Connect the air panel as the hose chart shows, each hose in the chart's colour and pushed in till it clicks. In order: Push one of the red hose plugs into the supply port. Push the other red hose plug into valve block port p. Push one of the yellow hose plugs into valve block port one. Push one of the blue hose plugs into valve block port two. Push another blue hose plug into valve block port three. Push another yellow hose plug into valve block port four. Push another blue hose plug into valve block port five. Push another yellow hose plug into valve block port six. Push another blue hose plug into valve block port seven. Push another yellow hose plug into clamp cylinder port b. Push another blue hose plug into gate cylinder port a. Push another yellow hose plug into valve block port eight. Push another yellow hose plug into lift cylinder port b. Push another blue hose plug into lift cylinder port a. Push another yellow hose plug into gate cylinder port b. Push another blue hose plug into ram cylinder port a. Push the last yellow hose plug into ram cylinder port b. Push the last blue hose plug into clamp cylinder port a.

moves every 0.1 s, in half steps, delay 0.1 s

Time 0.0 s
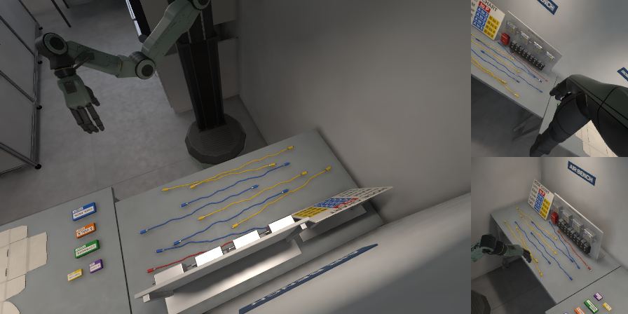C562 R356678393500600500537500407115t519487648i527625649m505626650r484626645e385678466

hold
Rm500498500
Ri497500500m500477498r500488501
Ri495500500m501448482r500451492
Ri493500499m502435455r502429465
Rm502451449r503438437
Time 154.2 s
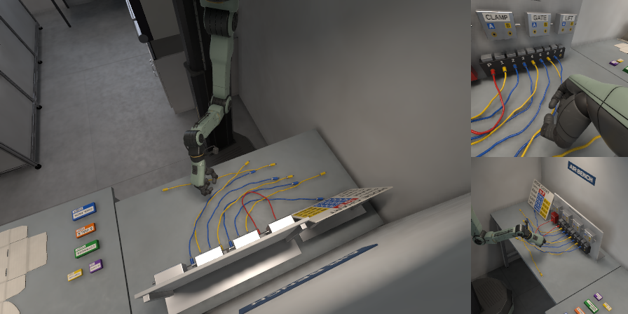C562 R469756348547588493460514410005t522539629i524574631m508552590r487549579e475732458

hold
hold
hold
hold
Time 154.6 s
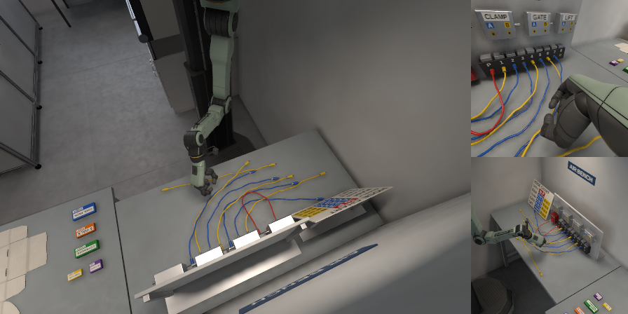C562 R469756348547588493460515410005t522539629i524574631m508552590r487549579e475732458

R522504523498486500500 B500500500
R542508548496470501500
R550510557496466503500
R552508556496466503500
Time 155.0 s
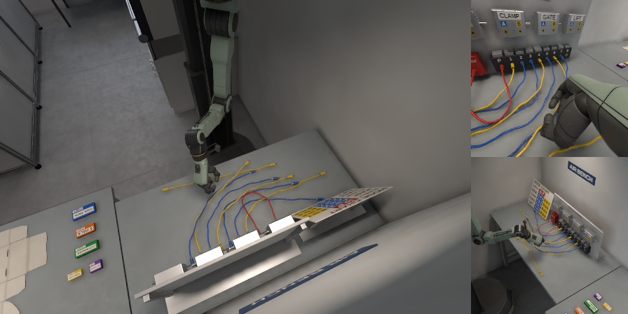C562 R474757353547588497470513406005t522539629i524574631m508552590r487549580e476733462

R552510554498464500500
R550510555498464500500
R550510555498466500500
R550510555498466500500
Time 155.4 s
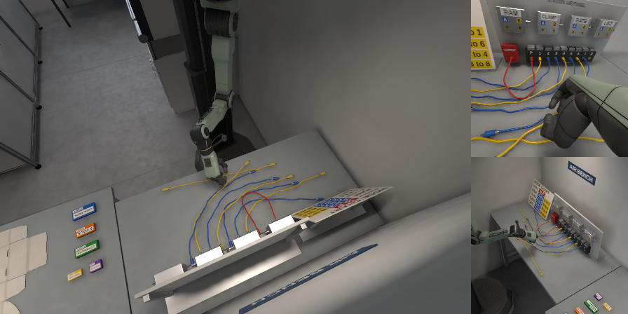C562 R485759365545589507495510401005t522539629i524574631m508552590r487549580e479734470

R549510553498466500500
R549510549498464500500
R542512544498464500500
R539516540498466500500
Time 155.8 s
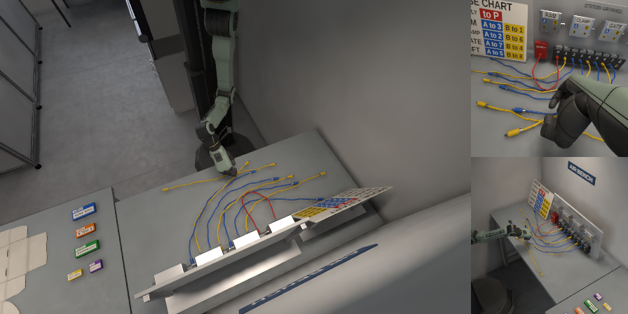C562 R496761378540590516521508403005t522539629i524574631m508552590r487549580e481734477

R539524540498470500500
R538532542498474500500
R535544539498472500500
R527552530498472500500
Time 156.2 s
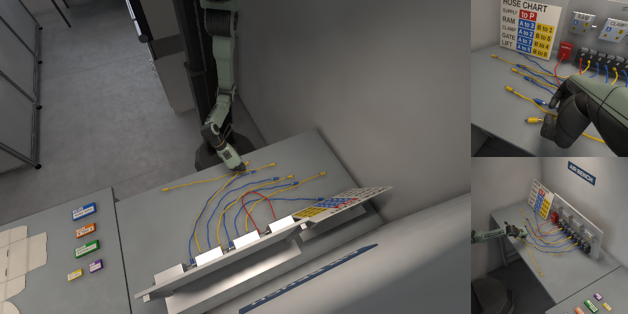C562 R504767387535591523543506410005t522539629i524574631m508552590r487549580e482734481

R514534514498482500500
R505510503
hold
hold
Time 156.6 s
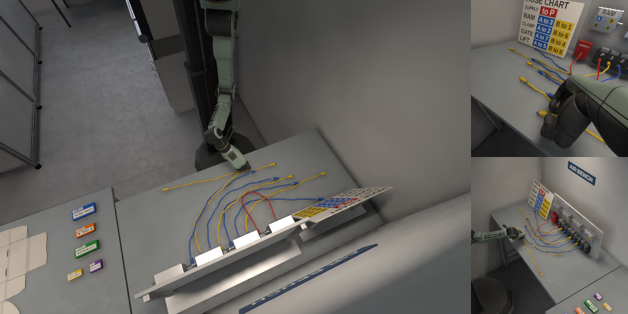C562 R508774391531591527555505417005t522539629i524574631m508552590r487549580e482734483

R500500500
hold
R500498500
hold
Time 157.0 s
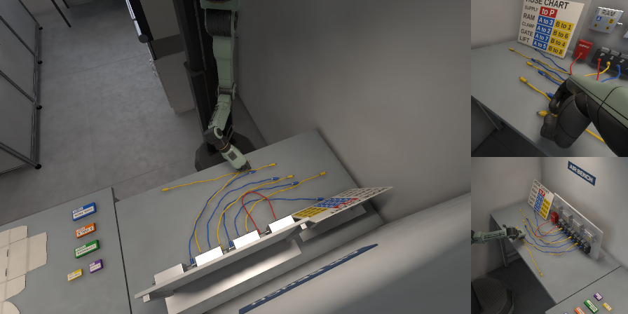C562 R508774391531591526555505417005t522539629i524574631m508552590r487549580e482734483

hold
hold
R510512496500494500500
R517526493500490500500
R513528494
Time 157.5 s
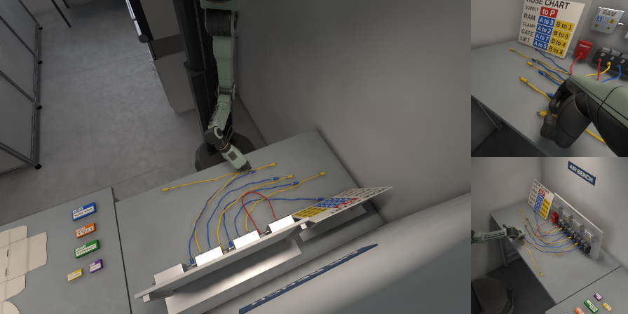C562 R508775391530591527557505418005t522539629i524574631m508552590r487549580e482734482

R504524497
R500518500
R498514502
hold
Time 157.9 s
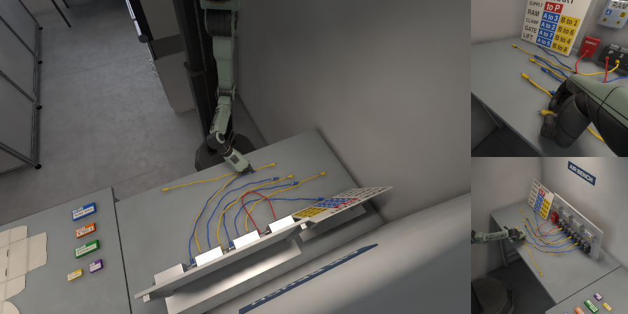C562 R510780390530591528559506419005t522539629i524574631m508552590r487549580e482734481

R500504500
hold
hold
Rt500501500i500498500
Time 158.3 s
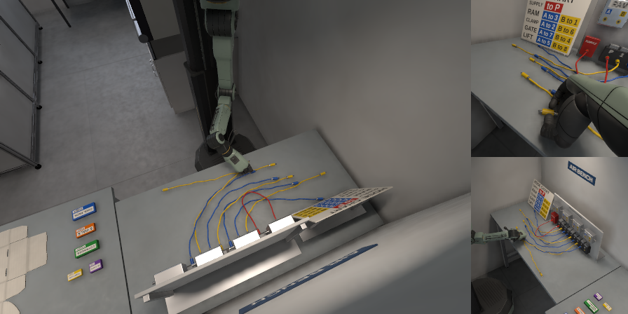C562 R510781390530591527559505419005t522539629i524574631m508552590r487549580e482734481

Rt500504500i501495500
hold
Rt500504500i501495500
Rt500498500i500499499
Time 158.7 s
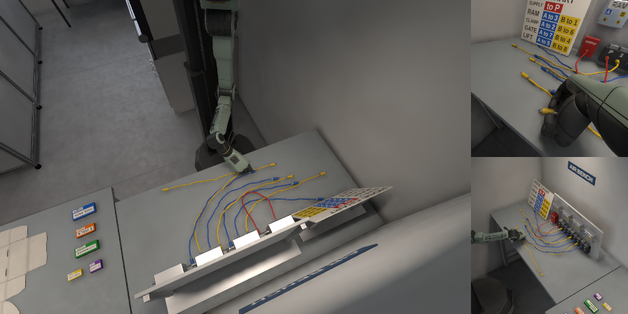C562 R510781390530591527559505419001t522542629i524571631m508552590r487549580e482734482

Rt501507496i501491495m500500498r500500499
Rt502516491i503483490m500500496r500500496
Rt503522487i504479487
R498498500m500500496r500500496
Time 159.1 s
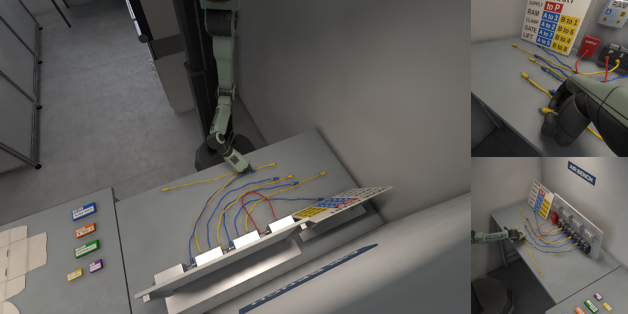C562 R510781390530591527559505419000t523543628i524569630m508552588r487549578e482734482

R498476500502512502500t502521488m500500496r500500497
R499450494500524502500i504479487r500500497
R493434471500530502500t502519490i504481489m500500496r500501497
R487434449500532502500t502520488i504479487m500500496r500501497
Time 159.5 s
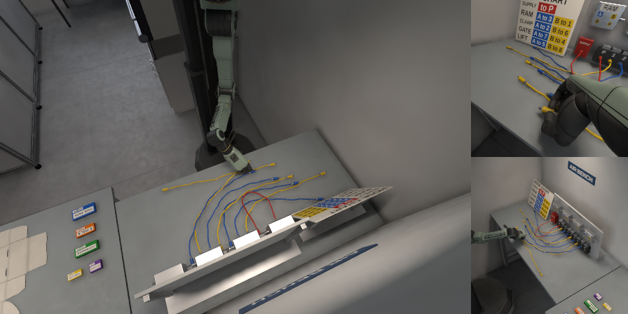C562 R510775390532592525551506414000t523544628i525569630m508552583r487549574e482734484

R486448440501534504500r500501497
R486460440501536504500m500500496r500501497
R486464440500536502500m500501497r500501497
R486464438500536502500
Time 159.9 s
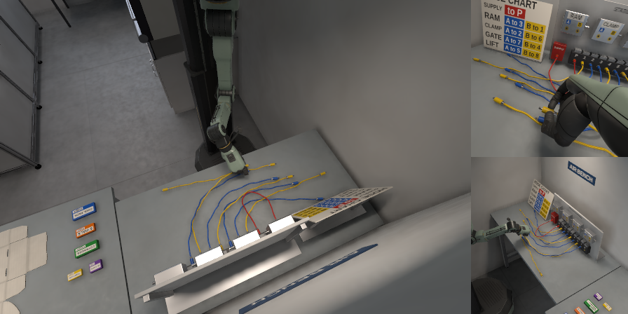C562 R507764377535592517527507404000t523544628i524569631m508552579r487550570e481734478

R485462432501538504500
R482462426499538504500
R483462424499538504500
R484462426499538504500
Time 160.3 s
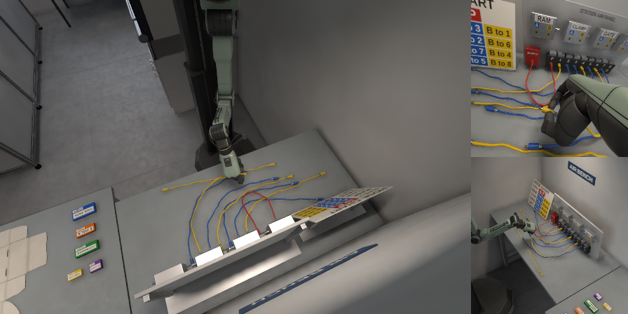C562 R503755362537593507498508400000t523544628i524569631m508553576r487551568e481734467

R484460428499538504500
R484460428501538504500
R484460426501538504500
R484462426499538506500
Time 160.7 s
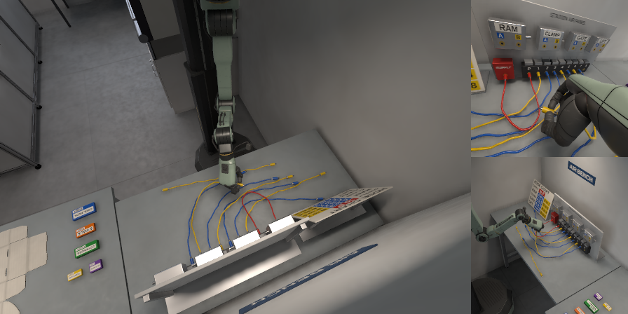C562 R500747345535594497469508405000t523544628i524569631m508553576r487551568e482731453

R486462425499538506500
R486460425499538504500
R486462427501538504500
R486462427501538504500
